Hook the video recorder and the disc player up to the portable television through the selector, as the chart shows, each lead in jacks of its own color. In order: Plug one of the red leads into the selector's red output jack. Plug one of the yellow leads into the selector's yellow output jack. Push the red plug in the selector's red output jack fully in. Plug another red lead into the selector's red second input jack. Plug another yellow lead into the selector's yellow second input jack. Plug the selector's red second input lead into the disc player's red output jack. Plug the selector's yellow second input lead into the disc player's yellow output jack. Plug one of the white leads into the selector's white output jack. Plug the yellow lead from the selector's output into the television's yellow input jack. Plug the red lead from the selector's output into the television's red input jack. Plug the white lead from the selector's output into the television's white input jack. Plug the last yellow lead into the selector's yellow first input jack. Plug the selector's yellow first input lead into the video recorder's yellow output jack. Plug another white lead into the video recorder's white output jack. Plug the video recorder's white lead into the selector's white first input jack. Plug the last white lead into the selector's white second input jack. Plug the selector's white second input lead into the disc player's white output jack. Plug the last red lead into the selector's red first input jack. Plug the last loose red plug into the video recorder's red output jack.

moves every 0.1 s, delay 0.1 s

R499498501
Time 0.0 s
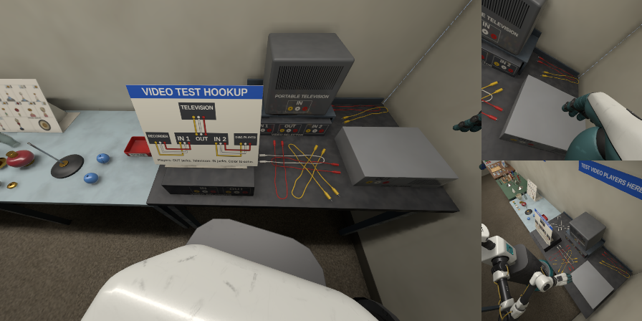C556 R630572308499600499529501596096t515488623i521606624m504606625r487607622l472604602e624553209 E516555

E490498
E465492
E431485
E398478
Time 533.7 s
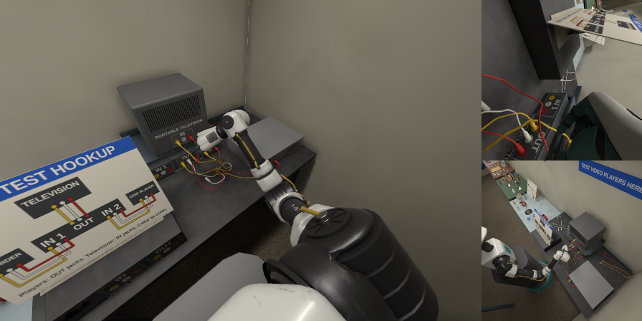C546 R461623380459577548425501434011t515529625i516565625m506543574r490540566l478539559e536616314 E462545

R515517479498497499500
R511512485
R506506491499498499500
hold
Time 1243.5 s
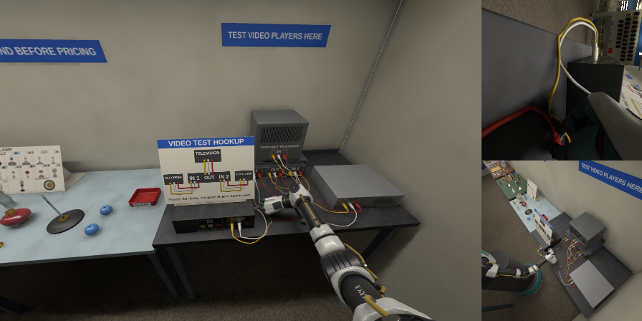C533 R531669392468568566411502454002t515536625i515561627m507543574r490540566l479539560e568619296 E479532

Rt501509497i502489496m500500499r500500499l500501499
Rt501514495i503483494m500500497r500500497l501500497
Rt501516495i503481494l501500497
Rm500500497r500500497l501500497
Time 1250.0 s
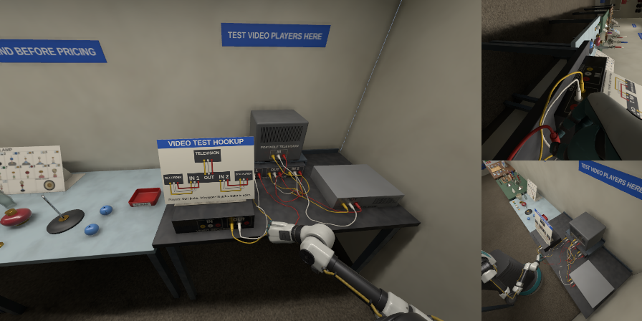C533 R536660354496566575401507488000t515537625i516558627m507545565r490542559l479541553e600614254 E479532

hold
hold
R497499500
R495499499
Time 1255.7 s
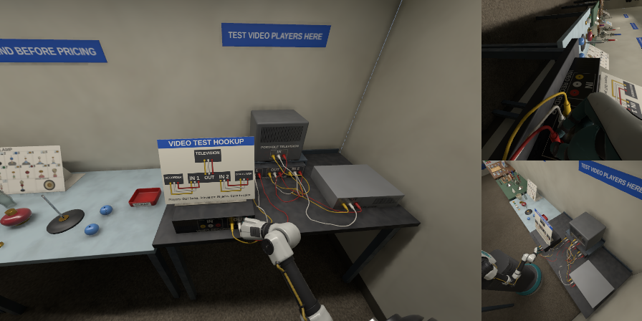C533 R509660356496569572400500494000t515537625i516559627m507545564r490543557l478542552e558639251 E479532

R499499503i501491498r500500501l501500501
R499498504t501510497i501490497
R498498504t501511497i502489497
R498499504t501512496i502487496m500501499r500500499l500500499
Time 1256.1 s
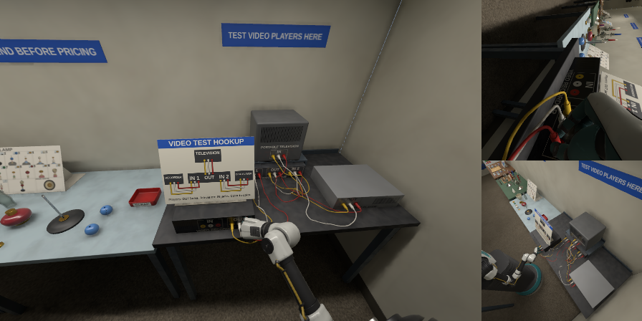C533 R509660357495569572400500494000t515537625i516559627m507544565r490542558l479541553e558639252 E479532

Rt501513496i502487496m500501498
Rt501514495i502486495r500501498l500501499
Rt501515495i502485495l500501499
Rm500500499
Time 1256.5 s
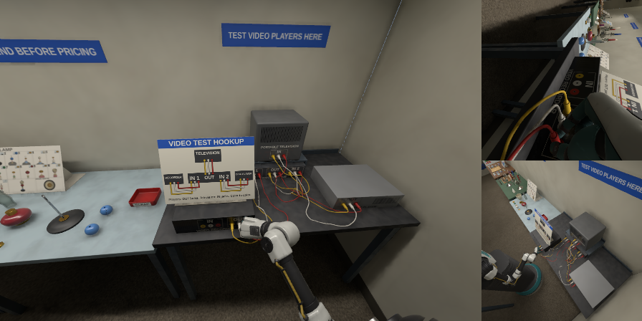C533 R508660357495569572400500494000t515537625i516558626m507545564r490543557l478542552e558639252 E479532

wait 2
R499498503t502517494i503483494
R499498504t502520493i504480493
R499498505i504480492
Rt501520492
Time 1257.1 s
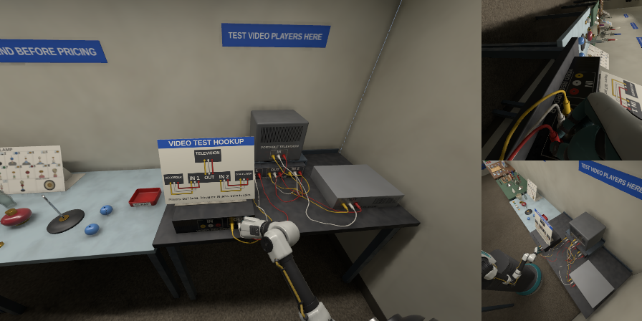C533 R508660358495569572400500494000t516538625i517558627m507545563r490543556l478542551e558639253 E479532

hold
R499500503
hold
hold
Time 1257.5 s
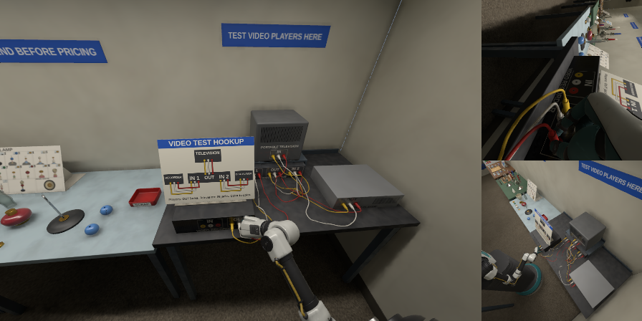C533 R508660358496569572400500494000t516539624i520559627m507545563r490543556l478542551e558639253 E479532

hold
R499500502t501515494i499481493
R499500501t501513495i498483494
R499500500t501512496i498485495
R499499500t501511496i500486495
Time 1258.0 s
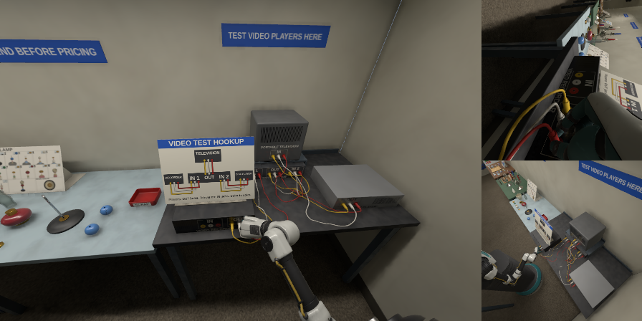C533 R509660358496569572400500494000t516539624i517559627m507545563r490543556l478542551e558639253 E479532

Rt502511497i502487496
Rt502511497i502488496
Rt502511497
hold
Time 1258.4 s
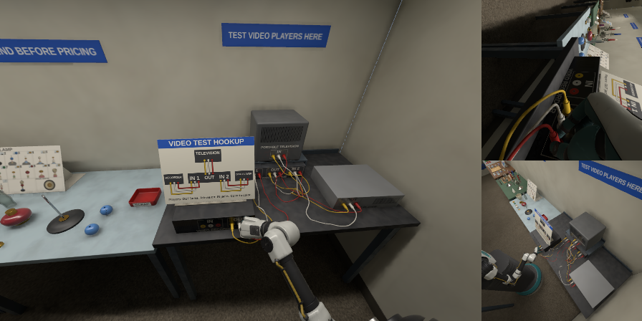C533 R508660358495569572400500494000t516538625i516558627m507545563r490543556l478542551e558639253 E479532

Ri502489497
Rt501510497
hold
Rt500505498i500494498
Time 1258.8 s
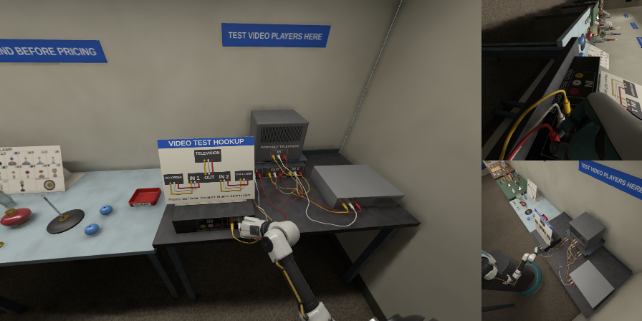C533 R508660358495569572400500494000t516538625i516559627m507545563r490543556l478542551e558639253 E479532

Rt500499500i499500500
Rt500498500i500502500
Rt500496500i500504500
Rt500494500i500506499m500500502r500499502l500499501
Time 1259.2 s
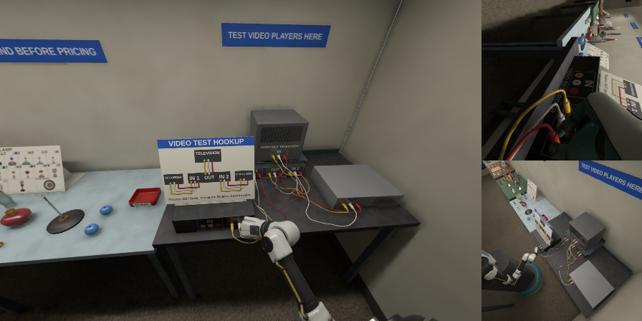C533 R509660358496569572400500494002t516536625i516561627m507545563r490543556l478542551e558639253 E479532

Ri500504499m500500504r500500504l501498505
Rt500498500i500500499m500499504r500499504l500499503
Rm499499507l501498503
Rt499501500m499500504r500497504l501498503
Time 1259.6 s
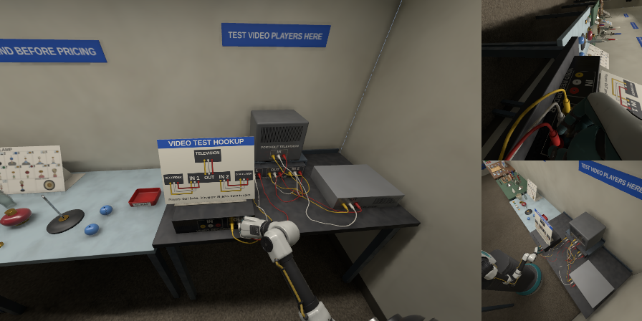C533 R508660358496569572400500494008t516531625i516564626m507544567r490542560l478540555e558639253 E479532

Rm499501504r500498504
Ri500499500m500500502
Rm500500502r500500502l500500501
Rm500500502r500500502l500500501
Rm500500502
R499501499l500501501
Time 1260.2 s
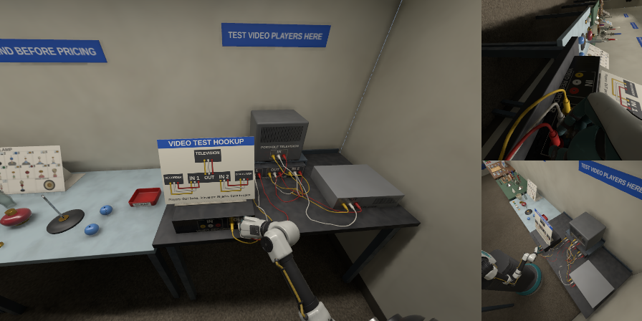C533 R508660358496569572400500494007t515532625i516563626m506544573r490540566l479538558e558639252 E479532

R498502498
R498503498
R499502498
R499502499
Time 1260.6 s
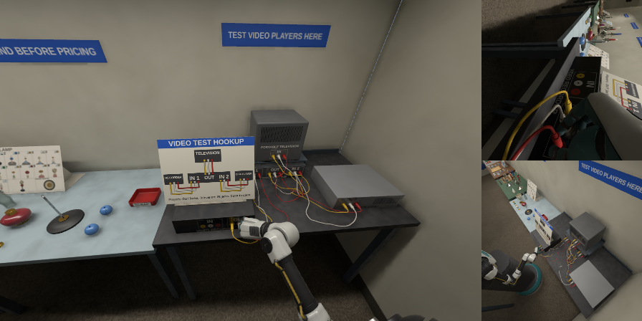C533 R508661357496569572400500494007t515532625i516563626m506544574r490540566l479539559e557639252 E479532

hold
hold
R499498500
Ri499500500
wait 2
R499498499t500507500i501494500
hold
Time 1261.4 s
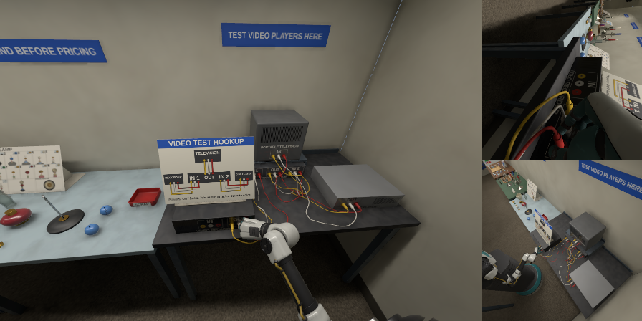C533 R508662357496569572400500494007t515532625i515562626m506544574r490540566l479539559e557639252 E479532

R499498499t500507500i501494500
Rt501505498i501495498
Rt501511496i501489496m500500498r500501498l500500499
Rt502517493i503484493m500500497r500500497l501500497
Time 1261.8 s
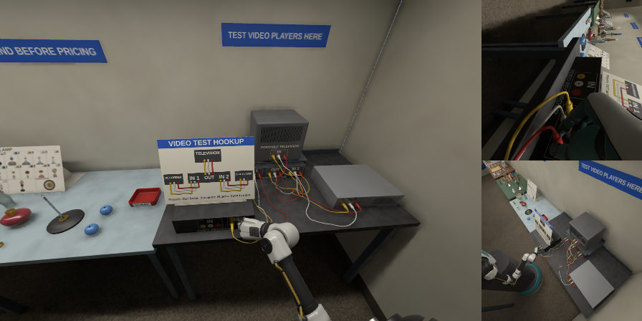C533 R508661357496569572400500494001t515535626i516559626m506544574r490540566l479539559e557639251 E479532

Rt502518494i503484494m500500497r500500497
Rt502517494m500500497r500500497l501501497
Rt501512496i501489496m500500497r500500497
Rt501508498i500493498m500500497r500500497l500500498
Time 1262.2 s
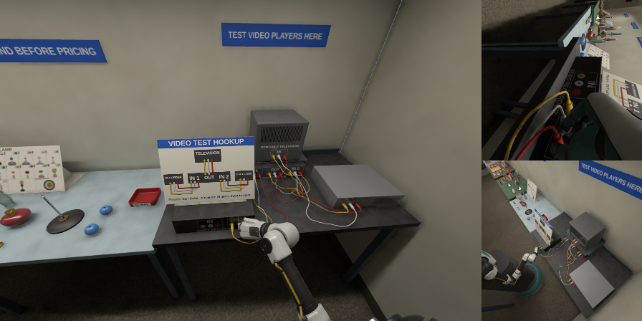C533 R508661357496569572400500494000t515537625i517558626m506544571r490540563l479539556e557639251 E479532

Rm500500497r500500497l500500498
Rm500500497l500500498
R499498500t501509497i501492497m500500497r500501498l500501498
R499498501
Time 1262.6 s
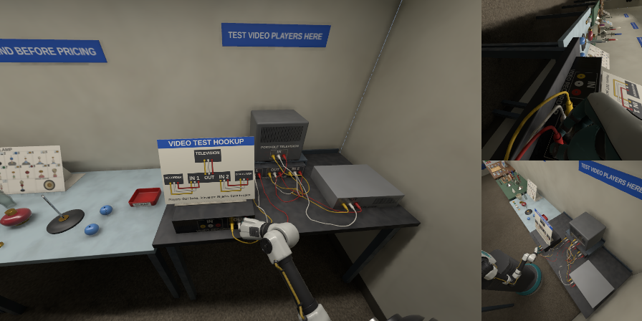C533 R508661357496569572400500494001t515536625i516559626m506544566r490540559l479540553e557639251 E479532

R499498502
R499498502m500500498r500501499l500501499
R499498503t501510497i502491497
Rt501512496i502489496r500501499
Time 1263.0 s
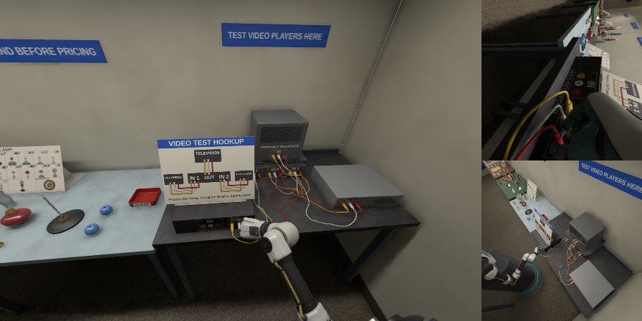C533 R508661358496569572400500494000t516536625i516558625m506544564r490541557l478541552e557639252 E479532

R499498504t500513496i502487496
Rt500515495i502486495m500501499r499501499
Rt500516494i502484494
Rt500518493i502483493
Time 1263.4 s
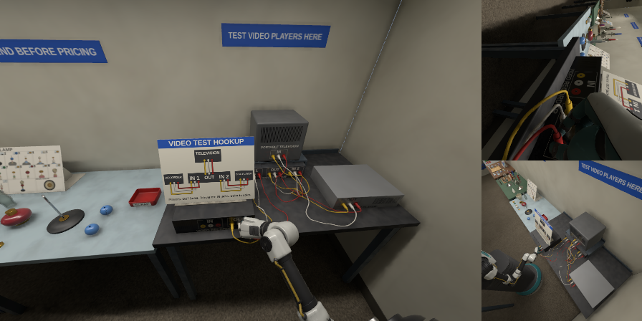C533 R508661358496569572400500494000t516536625i516558625m506545563r490542557l478542551e557639253 E479532

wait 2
R499498504t500519493i503482493
R499499505
R499498506
R498498506
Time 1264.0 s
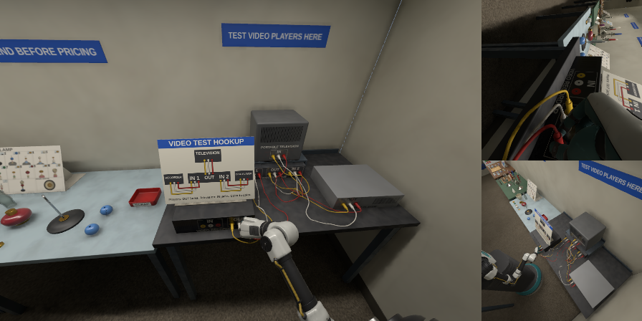C533 R508662358495569572400500493000t516537624i516558625m506545563r489543556l478542551e557639254 E479532

R498498506
hold
hold
R499498504
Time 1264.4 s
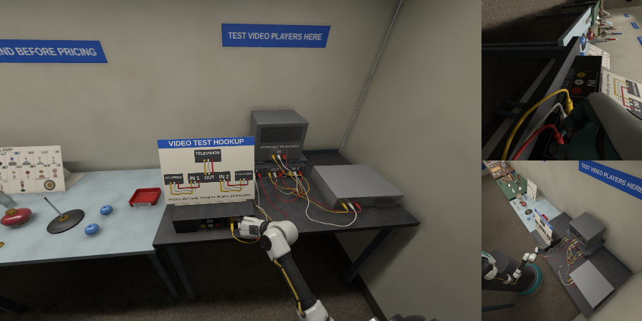C533 R508661359495569572400500494000t516537624i516558625m506545563r489543556l478542551e557639254 E479532

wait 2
R499498502
R499498501
R499498500
R499498500
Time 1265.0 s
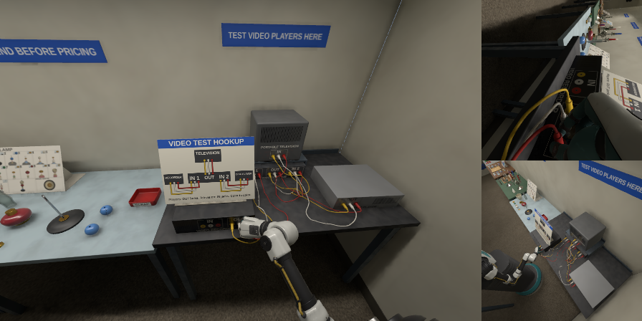C533 R508661359496569572400500494000t516537624i516558625m506545563r489543556l478542551e557639253 E479532

R499498499
R499498498
R499498498t500516494i503484494r500501499
Rt499510497i502489497
Rt499509497i502491497
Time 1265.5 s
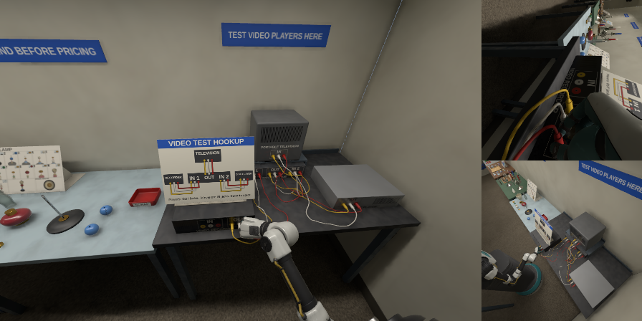C533 R508661358496569572400500494000t515537624i516558625m506545563r490543556l478542551e557639252 E479532

hold
hold
R499498498t500511497i501490497
R500498497t500510497i501491497
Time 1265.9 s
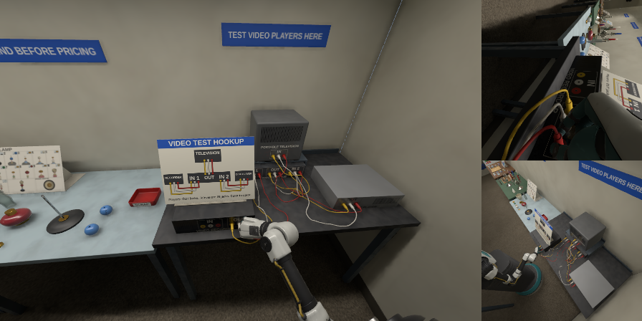C533 R508661358496569572400500494001t515536625i517558625m506545563r490543556l478542551e557639252 E479532

hold
R500499497t501512496i502489496
Rt501513495i502487495
Rt501515495i502485495
Rt502517494i502484494
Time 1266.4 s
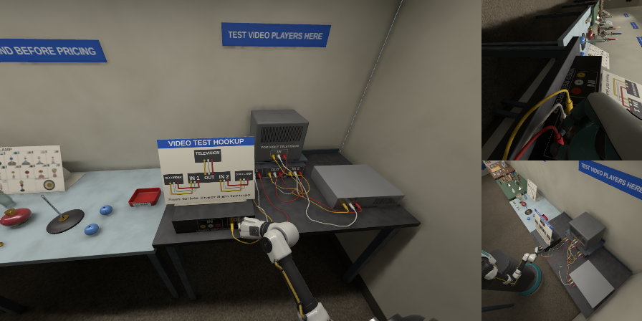C533 R508661358496569572400500494000t514536624i516558625m506545563r490543556l478542551e557639252 E479532

Rt503518494i503482493
R499498497t503519493i504481492
Ri503481492
hold
hold
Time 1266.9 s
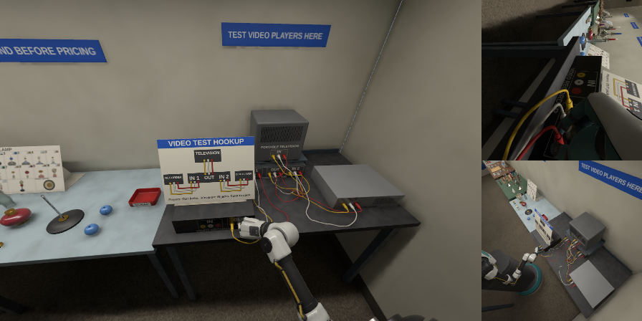C534 R508661358496569572400500494000t514537624i518557625m506545563r490543556l478542551e557639252 E479532

hold
R499498499
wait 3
R499498499t505519493i503482493
hold
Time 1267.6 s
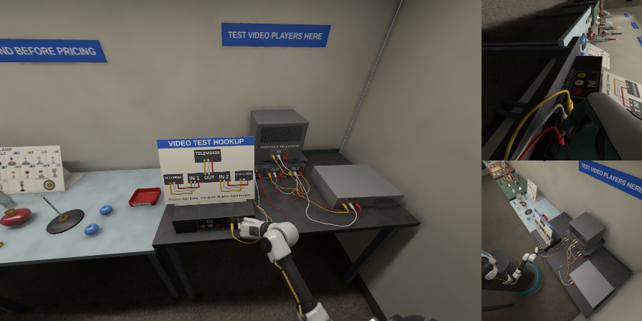C533 R508662358496569572400500494000t513537624i516557625m506545563r490543556l478542551e557639252 E479532

hold
hold
Rt503514495i502487495
Rt501504499i501496499
Rt500499500i500501500
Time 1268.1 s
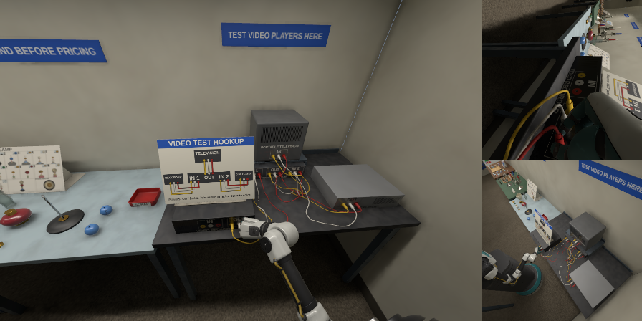C533 R508662358496569572400500494000t514536624i516558626m506545563r490543556l478542551e557639252 E479532

Rt500497500i499503500
Rt500496500i499504500
hold
Rm500500502r500499501l500499501
Rt501499500m500501504r500500503l500499504
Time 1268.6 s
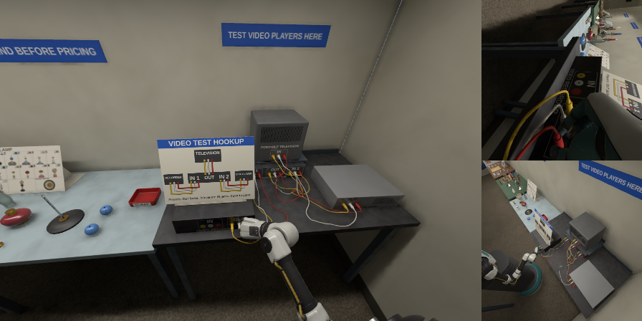C533 R508661358496569572400500494007t514532625i515562626m506545563r490543556l478542551e557639252 E479532

Rm500499505r500499504l500499503
Rr500499504
Rm500500502l500500502
Rm500500502r500500502
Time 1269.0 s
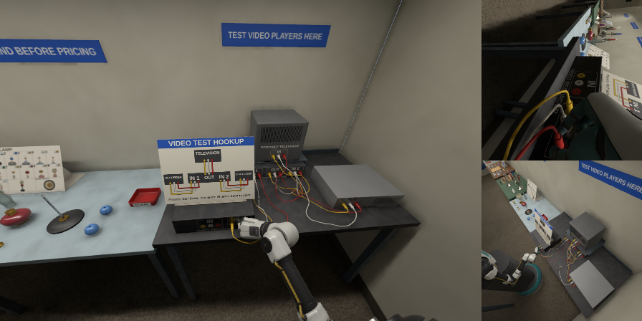C533 R508661358496569572400500494007t514531625i515562626m507544568r490542561l478540554e557639252 E479532

Rm500500502r500500502
Ri500500499l501500501
Rm500500502r500499501
Rm500499501
R499495498i500501500m500499501l500499501
R500489496
R502482493i500501501m500500501r500500501
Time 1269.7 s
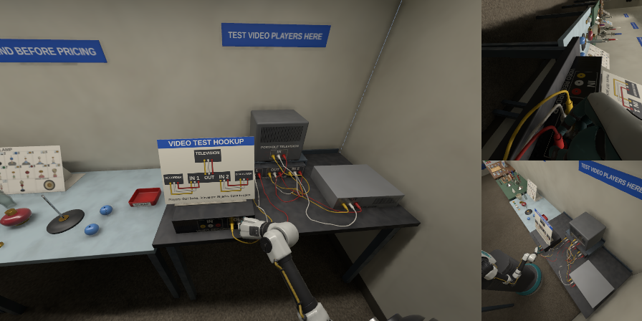C533 R508661357496569572400500494007t514531625i515562625m507544571r490541563l478540557e557639252 E479532

R503477491499501500500m499500502r500500502l500500501
R507475489497501500500l501500502
R511475488495501499500m500500502
R516477488493501499500r500499501
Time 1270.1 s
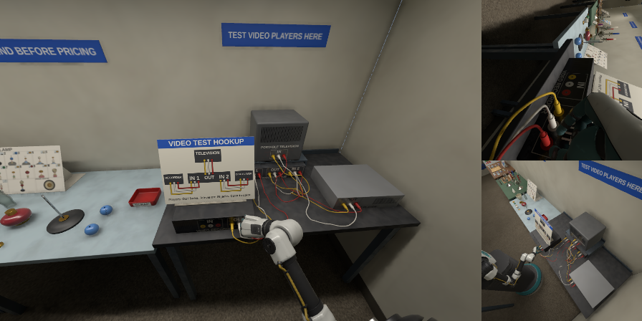C533 R510653354496570571400500495007t514531625i516563626m506543573r490541565l478539558e561638252 E479532

R520479491492502500500m500500501
R524481495491503500500
R525482498491504500500
R524485500491504500500
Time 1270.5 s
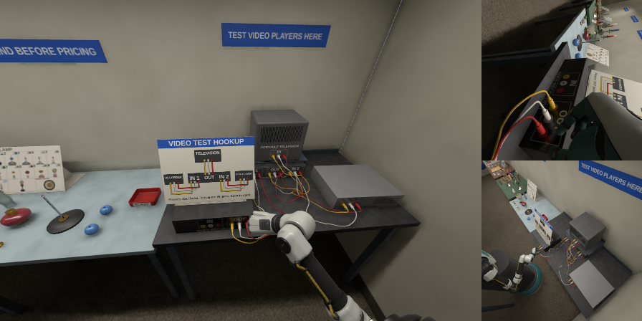C533 R518645350498577564400500497007t514531625i516563626m506543574r490540566l479539559e579630257 E479532

R522488501492503500500
R518490501494503499500
R512492501496502500500
R506494500497501500500
